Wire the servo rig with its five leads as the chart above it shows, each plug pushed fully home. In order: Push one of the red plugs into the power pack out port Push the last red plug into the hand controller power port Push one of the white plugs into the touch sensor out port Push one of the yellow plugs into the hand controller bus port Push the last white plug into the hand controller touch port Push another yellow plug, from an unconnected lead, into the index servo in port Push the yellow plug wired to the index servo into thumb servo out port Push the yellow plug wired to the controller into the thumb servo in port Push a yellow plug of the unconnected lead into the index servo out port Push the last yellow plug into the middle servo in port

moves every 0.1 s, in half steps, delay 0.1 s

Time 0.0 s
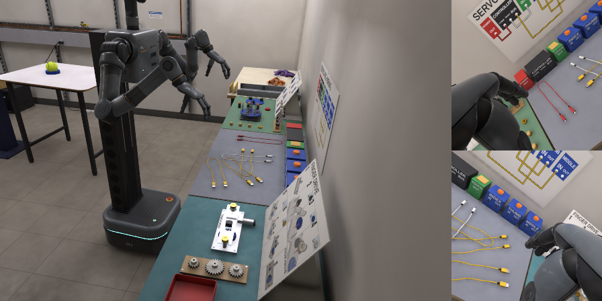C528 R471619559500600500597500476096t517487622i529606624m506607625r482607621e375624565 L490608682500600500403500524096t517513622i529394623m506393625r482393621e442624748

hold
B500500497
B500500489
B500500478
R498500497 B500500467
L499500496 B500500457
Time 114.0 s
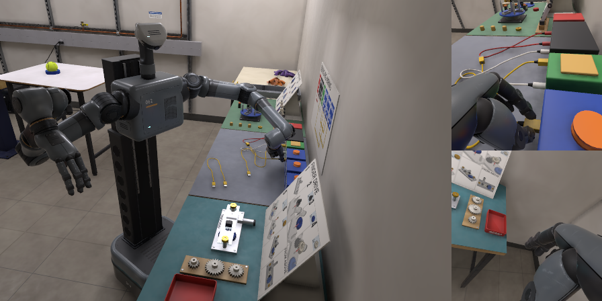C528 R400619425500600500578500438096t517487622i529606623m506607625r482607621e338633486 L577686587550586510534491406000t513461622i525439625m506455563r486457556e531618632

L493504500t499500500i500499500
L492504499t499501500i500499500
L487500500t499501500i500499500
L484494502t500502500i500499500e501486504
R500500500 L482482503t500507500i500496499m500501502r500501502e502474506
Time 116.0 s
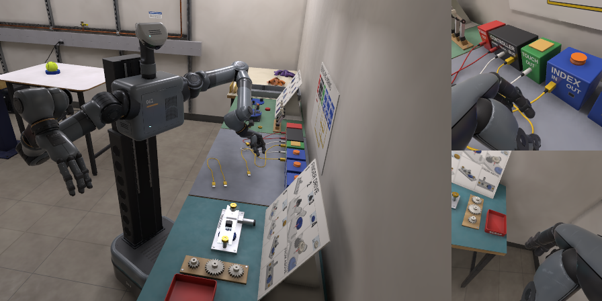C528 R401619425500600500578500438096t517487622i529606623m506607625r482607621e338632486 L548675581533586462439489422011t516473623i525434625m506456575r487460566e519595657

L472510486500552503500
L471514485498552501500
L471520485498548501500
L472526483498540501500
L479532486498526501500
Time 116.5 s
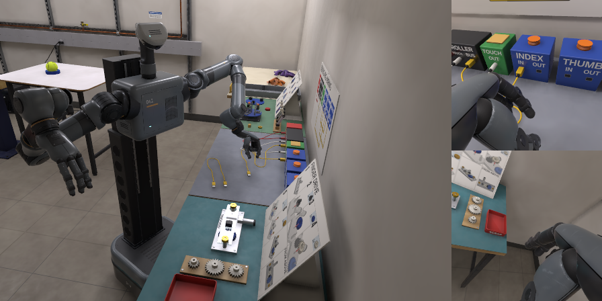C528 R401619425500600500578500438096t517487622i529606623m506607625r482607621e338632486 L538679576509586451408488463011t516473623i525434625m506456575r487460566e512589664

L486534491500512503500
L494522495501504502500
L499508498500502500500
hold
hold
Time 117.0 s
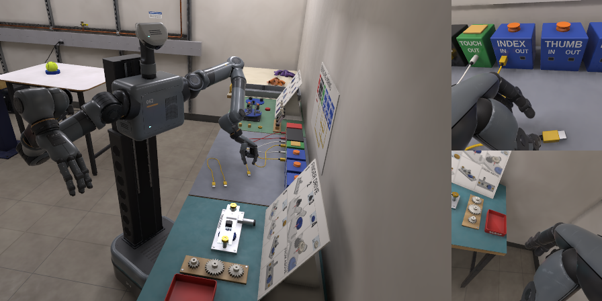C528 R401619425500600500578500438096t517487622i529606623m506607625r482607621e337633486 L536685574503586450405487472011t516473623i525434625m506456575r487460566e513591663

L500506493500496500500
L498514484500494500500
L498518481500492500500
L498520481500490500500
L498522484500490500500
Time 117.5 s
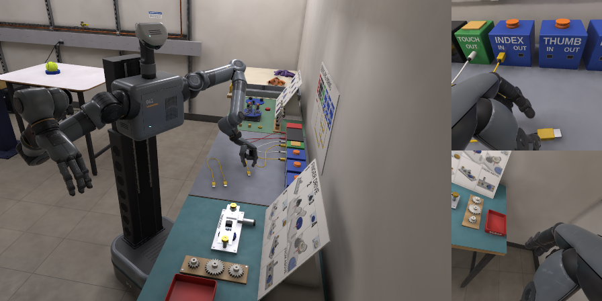C528 R401619425500600500578500438096t517487622i529606623m506607625r482607621e337633486 L535687571505586450406487469011t516473623i525434625m506456575r487460566e517596661

L499522488500494500500
L499520496
L499516498
L499514498
L500512500e506504491
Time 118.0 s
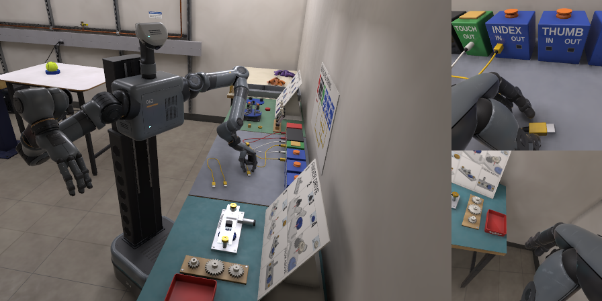C528 R401619425500600500578500438096t517487622i529606623m506607625r482607621e337633486 L535693568507586450407487464011t516473623i525434625m506456575r487460566e521602657

hold
hold
hold
hold
Lt500496500i499504500
hold
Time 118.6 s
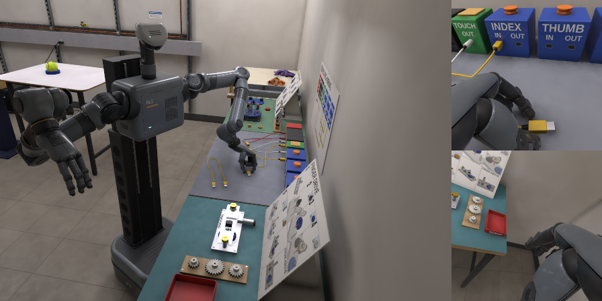C528 R401619425500600500578500438096t517487622i529606623m506607625r482607621e338633485 L535694568508586450407487464011t516473623i525434625m506456575r487460566e521603656

Lt500496500i499505500
Lt500496500i499505500
Lt500496500i499505500
Lt500496500i499505500
Lt501495499i500506498
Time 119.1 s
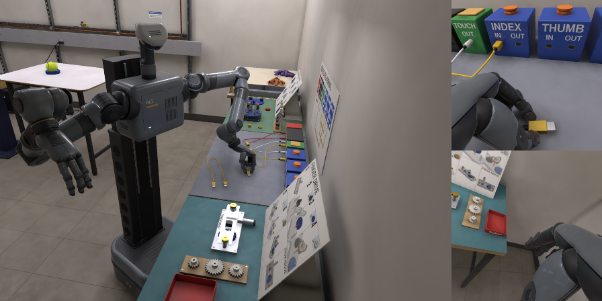C528 R401619425500600500578500438096t517487622i529606623m506607625r482607621e338633486 L535694568507586450407487464004t517468624i525440625m506456575r487460566e521603656

Lt502484494i499516493m500500497r500500498
Lt503476490i498523488r500500497
Lt502483494i499515493m500500497
L500494500t503487496i499511495m500500497r500500497
L500480500t504485495i499514494m500500497r500500497
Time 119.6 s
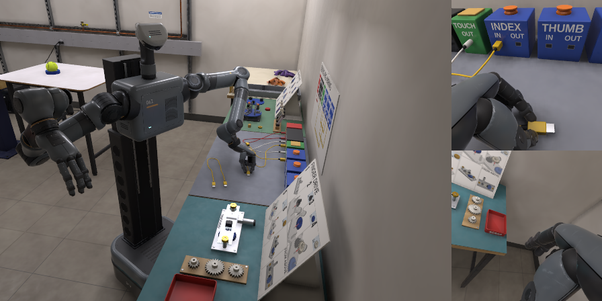C528 R401619425500600500578500438096t517487622i529606623m506607625r482607621e338633486 L535694568507586450407487464001t515466623i524442624m506456572r487460563e521603656

L503466498500494500500t504489497i499511496m500500497
L505456494500482500500m500500497r500500497
L506456485500470500500m500500497
L512460479500458500500t504488496i499513495m500500497r500499497
L515468474500450500500t504485495i499515494m500500497
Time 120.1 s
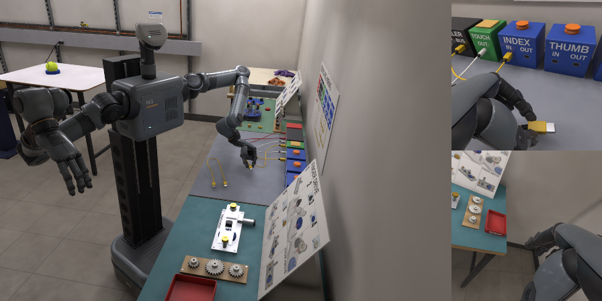C528 R401619425500600500578500438096t517487622i529606623m506607625r482607621e338633485 L536684567516586452415487449001t516467623i525442624m506456567r487459559e522601654

L518478471500446500500t504482494i499518492
L521486469502446499500t504479492i498521490m500499498r500499499
L523494470502446499500t505477491i498523489
L523498470500444500500t506475489i498525487r500499499
L523502470500446500500t507475490e515526421
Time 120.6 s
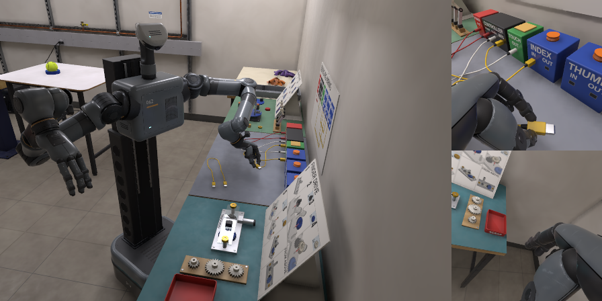C528 R401619425500600500578500438096t517487622i529606623m506607625r482607621e338633486 L543680559537586466450488414000t514466622i524442624m506455564r487458557e530612636

L524506469500446500500t507478492i498523489e514502416
L529510468500446500500t508476490i498525487e510496417
L530512470500448500500e505494424
L531516471500452500500e500494427
L533516475500460500500e497494437
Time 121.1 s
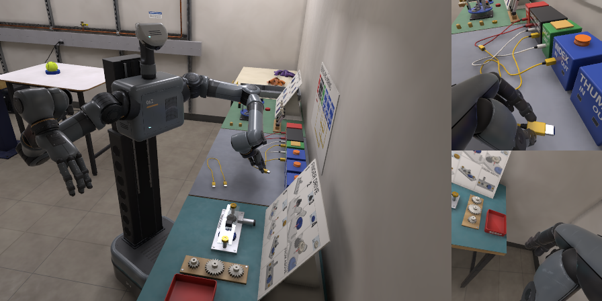C528 R401619425500600500578500438096t517487622i529606623m506607625r482607621e338633486 L550682552549587489498488401000t514465622i524442624m506455564r486457556e534614614

L536518481500472500500e497494452
L536516488500486500500e497488467
L535512493t508482493i498519491e499484478
L532504496t508490497i499512495m500500499r500499499e499488486
L522500496i499511496e500492493
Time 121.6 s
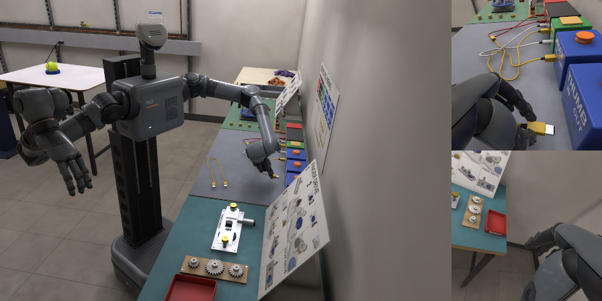C528 R401619425500600500578500438096t517487622i529606623m506607625r482607621e338633486 L560686548550587498516488402000t514465622i524442624m506455564r486457556e533612602

L513500498
L506500498499500498500
hold
Lt503489497m500500501r500501501
hold
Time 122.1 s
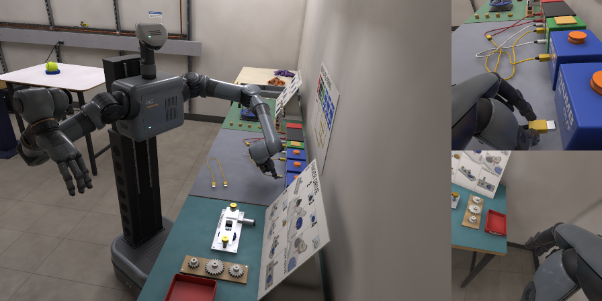C528 R401619425500600500578500438096t517487622i529606623m506607625r482607621e338633486 L563686548550586498516488402002t518467623i525441625m506455563r486456556e533611601

hold
L502500499501502494500
L503502498503504490500
L506502498
L507500500500500497500
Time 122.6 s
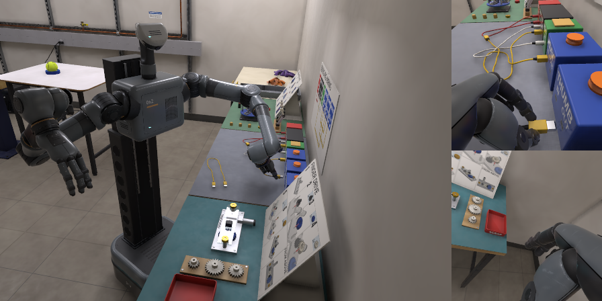C528 R401619425500600500578500438096t517487622i529606623m506607625r482607621e338633486 L563686547554584497514488402002t518467623i525441625m506455564r486457556e533611600

hold
hold
hold
L503502500t502489497
L506502501
L508502501
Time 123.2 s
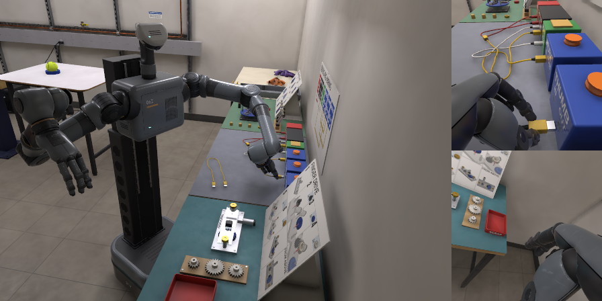C528 R401619425500600500578500438096t517487622i529606623m506607625r482607621e338633486 L564686547555584497514488402002t518467623i525441625m506455564r486457556e533611600

L507500500
L507500500
L507498500
L507498500
L507498500
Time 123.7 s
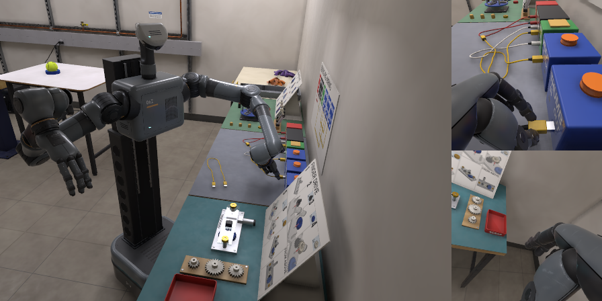C528 R401619425500600500578500438096t517487622i529606623m506607625r482607621e338633486 L566687547554584498514488402002t517467623i525441625m506455564r486457556e533611600

L507500500t503486496i499515494
Lt504484494i499518492
Lt504481493i498520491
Lt505479492i498523489
Lt505477491i498525488
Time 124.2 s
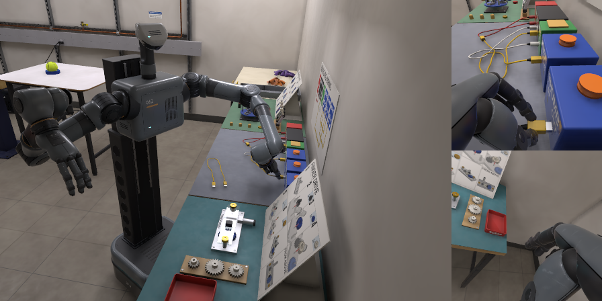C528 R401619425500600500578500438096t517487622i529606623m506607625r482607621e338633486 L567686547554584498514488402001t516465623i525442625m506455564r486457556e533611600

Lt506476490i498526486
hold
L502500499
hold
hold
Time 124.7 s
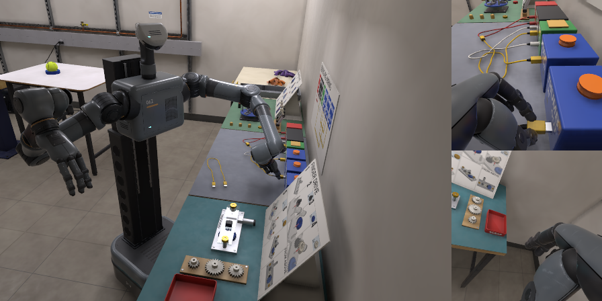C528 R401619425500600500578500438096t517487622i529606623m506607625r482607621e338633486 L567686548554584498514488402000t515465622i524442624m506455564r486457556e533611600

L506500495500492500500
L512500493500482500500
L516500491500478500500
L518502491502478499500
L520502493500484497500
